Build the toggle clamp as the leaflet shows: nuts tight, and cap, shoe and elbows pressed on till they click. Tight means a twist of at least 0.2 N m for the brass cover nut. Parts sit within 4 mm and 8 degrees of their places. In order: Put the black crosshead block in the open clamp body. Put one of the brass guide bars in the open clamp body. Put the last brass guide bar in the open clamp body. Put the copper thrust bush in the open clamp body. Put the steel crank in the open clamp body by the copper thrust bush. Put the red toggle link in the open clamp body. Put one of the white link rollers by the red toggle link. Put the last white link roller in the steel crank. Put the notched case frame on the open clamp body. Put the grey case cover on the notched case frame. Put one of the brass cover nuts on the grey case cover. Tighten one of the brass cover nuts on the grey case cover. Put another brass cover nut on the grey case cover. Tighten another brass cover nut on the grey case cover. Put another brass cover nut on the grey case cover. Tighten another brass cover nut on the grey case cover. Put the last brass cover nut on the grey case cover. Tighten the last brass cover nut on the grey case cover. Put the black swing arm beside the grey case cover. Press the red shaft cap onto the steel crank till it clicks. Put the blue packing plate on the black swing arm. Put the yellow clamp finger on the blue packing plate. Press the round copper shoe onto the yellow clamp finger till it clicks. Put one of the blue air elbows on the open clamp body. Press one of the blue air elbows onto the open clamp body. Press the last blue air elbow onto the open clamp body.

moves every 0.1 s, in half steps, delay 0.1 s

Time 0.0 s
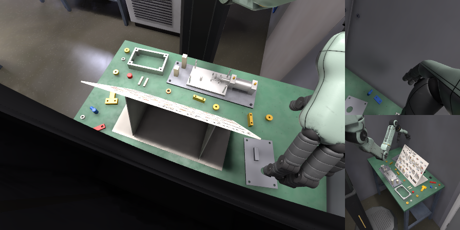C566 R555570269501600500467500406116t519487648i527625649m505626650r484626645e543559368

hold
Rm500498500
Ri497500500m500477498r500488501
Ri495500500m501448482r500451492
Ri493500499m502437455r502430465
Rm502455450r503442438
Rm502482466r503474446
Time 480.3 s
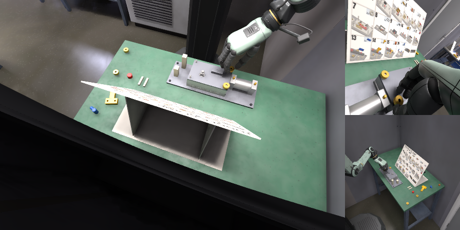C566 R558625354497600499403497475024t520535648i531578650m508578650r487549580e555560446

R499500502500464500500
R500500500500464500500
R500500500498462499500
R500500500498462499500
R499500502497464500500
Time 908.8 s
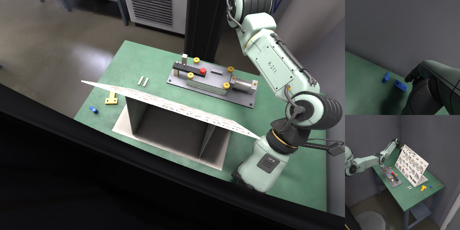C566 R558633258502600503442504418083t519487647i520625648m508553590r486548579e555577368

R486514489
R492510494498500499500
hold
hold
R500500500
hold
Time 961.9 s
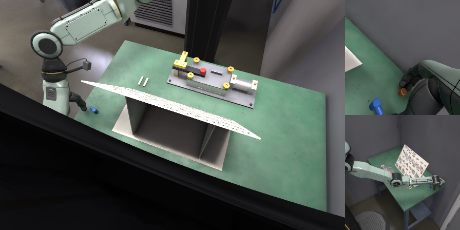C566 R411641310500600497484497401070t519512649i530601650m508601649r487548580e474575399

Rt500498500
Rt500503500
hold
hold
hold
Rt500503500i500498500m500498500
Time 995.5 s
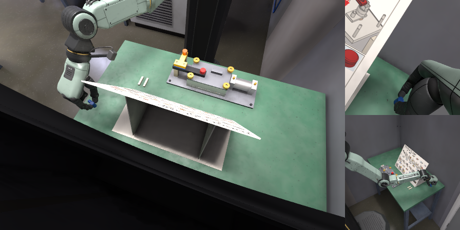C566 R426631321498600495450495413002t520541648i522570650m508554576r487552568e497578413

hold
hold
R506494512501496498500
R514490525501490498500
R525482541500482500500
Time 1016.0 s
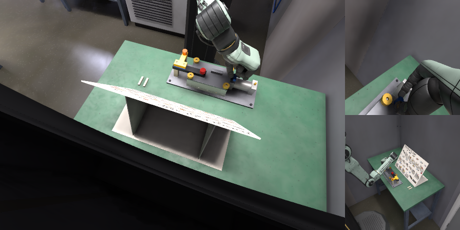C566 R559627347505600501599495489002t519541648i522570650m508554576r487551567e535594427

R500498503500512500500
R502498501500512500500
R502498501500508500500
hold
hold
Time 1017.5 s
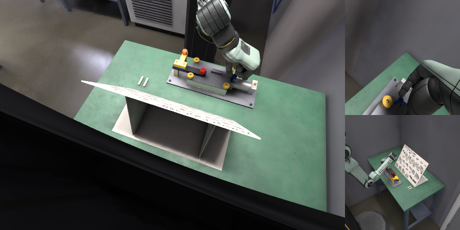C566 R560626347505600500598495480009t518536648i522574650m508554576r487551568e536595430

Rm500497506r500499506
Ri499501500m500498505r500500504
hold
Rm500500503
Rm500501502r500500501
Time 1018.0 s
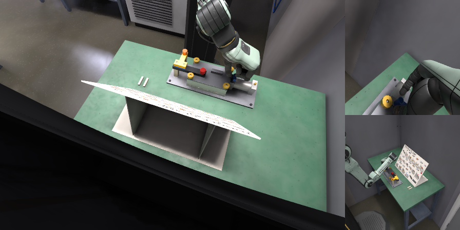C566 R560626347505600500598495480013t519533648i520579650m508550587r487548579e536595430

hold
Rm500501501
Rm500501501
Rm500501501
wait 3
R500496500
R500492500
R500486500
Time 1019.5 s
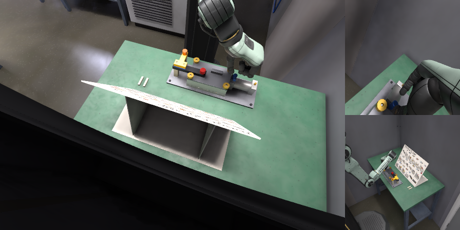C566 R560621347505600499598495479014t519533648i520579650m508552589r487548580e536594428

R525488456488518506500
R531490446482520507500
R534492441482522507500
R535492439482524507500
R534492438480524507500
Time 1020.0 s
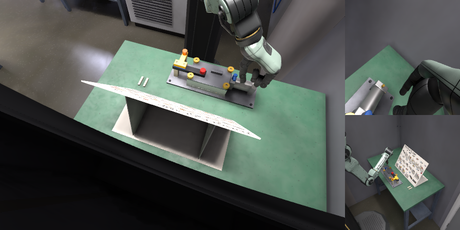C566 R568617332497599486592498461014t519533648i520579650m508552589r487548580e539593426

R533494435480522507500
R531500436481522508500
R525504434482524511500
R520508433482524511500
R518510429483524512500
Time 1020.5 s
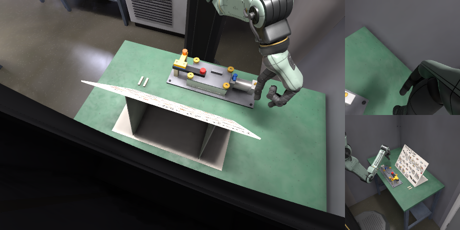C566 R575617315485595474582498443014t519533648i520579650m508552589r487548580e544592422

R518512426483524512500
R518512426483524512500
R517512433484522511500
R516510442487518510500
R511508456488514509500
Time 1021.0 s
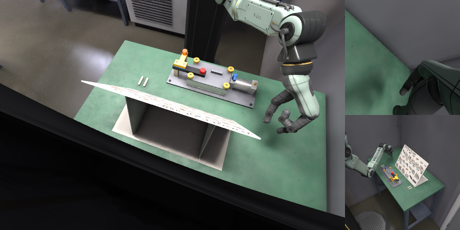C566 R580620293466588467566497425014t519533648i520579650m508552589r487548580e552587412

R507506470491510506500
R502504487
hold
hold
hold
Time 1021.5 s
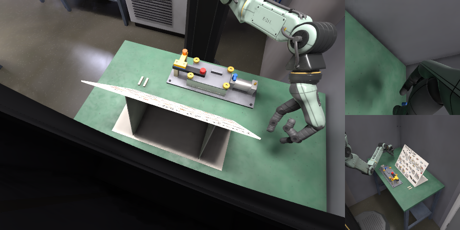C566 R581621287461585465562496422014t519533648i520579650m508552589r487548580e555584408

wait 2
R500498500
Re501510498
Re502518497
Re502522497
Re502522494
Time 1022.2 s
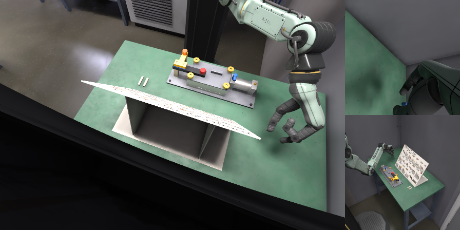C566 R581621287461585465562496422014t519533648i520579650m508552589r487548580e555587408

Re502526494
R500498500e503528492
Re504530491
Re504532491
Re504532488
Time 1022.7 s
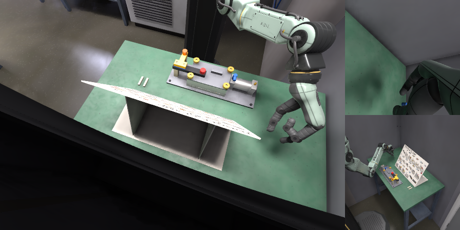C566 R581621287461585464562496422014t519533648i520579650m508552589r487548580e555594407

Re504532488
Re504532488
Re504532488
Re505530486
Re505530486
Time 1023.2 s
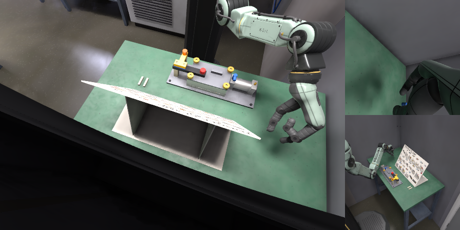C566 R581621287461585464562496422014t519533648i520579650m508552589r487548580e556603404

Re505530486
R500500500e505528486
R500500500e504522488
Re504518491
Re503514492
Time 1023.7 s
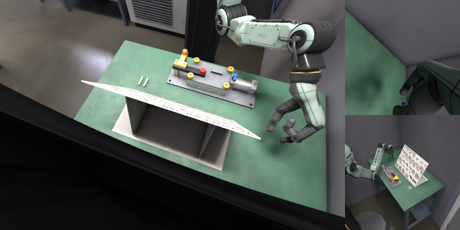C566 R581621287461585464562496422014t519533648i520579650m508552589r487548580e558611400

Re502512494
R500502500
R500502500
hold
hold
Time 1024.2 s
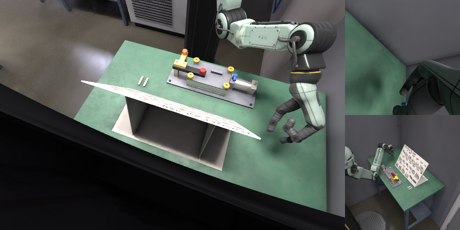C566 R581621287461585465562496422014t519533648i520579650m508552589r487548580e558613399

R497504490
R493506480
R486510462
R481514448
R478516439
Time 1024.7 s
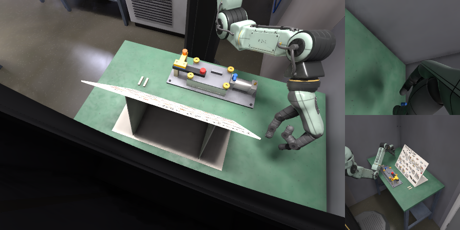C566 R579622283461585465562496422014t519533648i520579650m508552589r487548580e558612396

R479518434
R477516433
R477516433
R478516436
R479516442
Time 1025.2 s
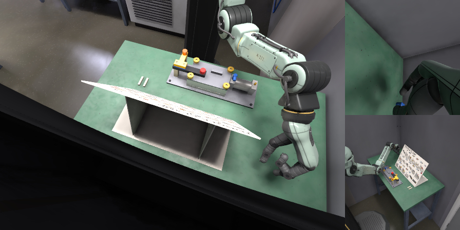C566 R573628263461585466562497421014t519533648i520579650m508552589r487548580e556602385

R481516451
R483514460
R482514467
R484514471500500500500
R486514472
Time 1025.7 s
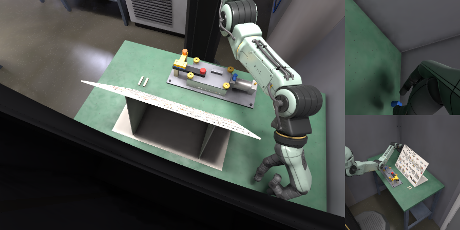C566 R568632251461585466562497421014t519533648i520579650m508552589r487548580e554592376

R484512471
R485514474
R488512479
R492508484
R496504489
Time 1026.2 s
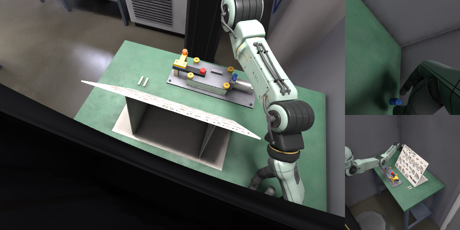C566 R564636245461585466562497421014t519533648i520579650m508552589r487548580e552582369

R498502496
hold
hold
R498500499
R497502498
R498504496
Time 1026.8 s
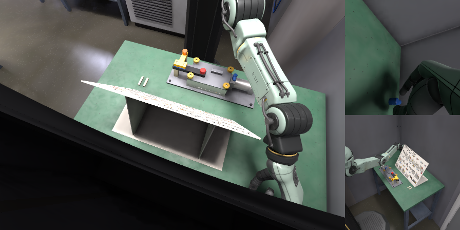C566 R564636243461585466562497421014t519533648i520579650m508552589r487548580e552580368

R498508496
R498510496
R497512498
R497508498
R498508499
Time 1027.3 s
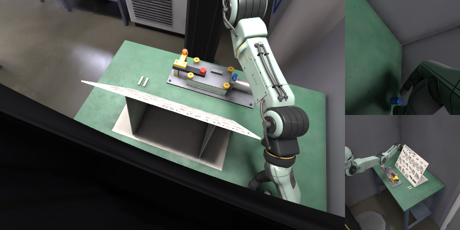C566 R563639242461585466562497421014t519533648i520579650m508552589r487548580e552577367

R500510500
R500510500
R500506500
R500504500
hold
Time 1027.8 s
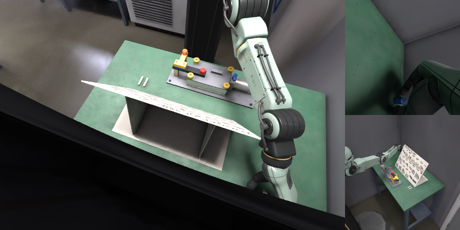C566 R563641242461585466562497421014t519533648i520579650m508552589r487548580e552575366

hold
hold
R502500501
hold
hold
hold
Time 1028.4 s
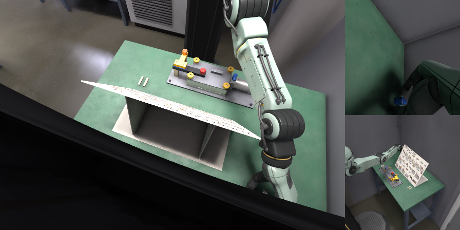C566 R563641242461585466562497421014t519533648i520579650m508552589r487548580e552576366

Rt500502500i500497500
Rt500504500i500496500
Ri500495500
Rt500503500i500495500
Rt500503500i500495500
Rt500503500i501495500
Rt500503500i501495500
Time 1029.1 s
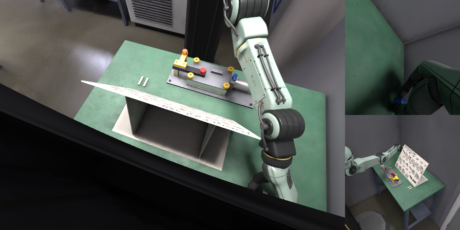C566 R563641242461585465562497421006t519537648i521573650m508552589r487548580e552576366

Rt500499500i500499500
Rt501504499i501495498m500500499r500500499
Rt501509497i501491496m500500496r500500496
Rt501513496i502489496
Rm500500496r500500496
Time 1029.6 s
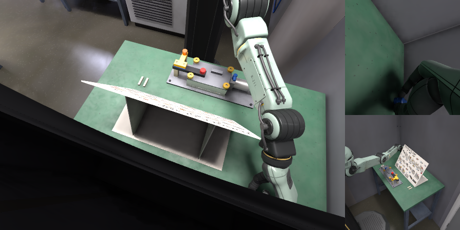C566 R563641242461585465562497421004t520538648i522569650m508552588r487548578e552576366

Rt501511497m500500496r500500497
Rm500500496r500500497
Rm500500496r500501497
Rm500500496r500501497
hold
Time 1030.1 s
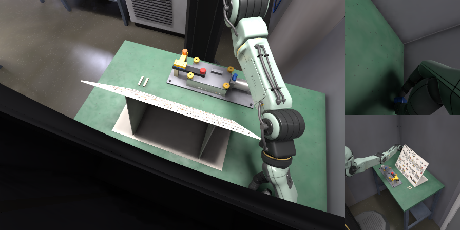C566 R563641242461585465562497421003t519539648i522569650m508552581r487549572e552576366

Rm500500497r500501497
hold
Rt502511497m500501498r500501498
hold
Rm500501499r500501499
hold
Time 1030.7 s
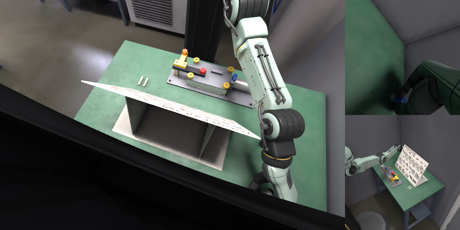C566 R563641242461585465562497421003t520540648i522569650m508553576r487551568e552576366

hold
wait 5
R499498502
R500496503
R500492503
R502488504
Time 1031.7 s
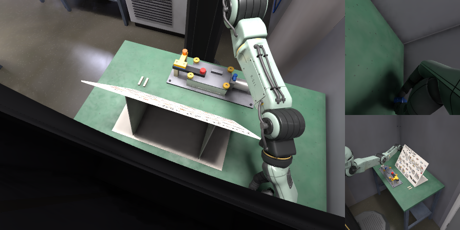C566 R563641242461585465562497421003t520540648i522569650m508554576r487551568e552577366

R506484509
R509482514
R511482518
R510484520
R508490516
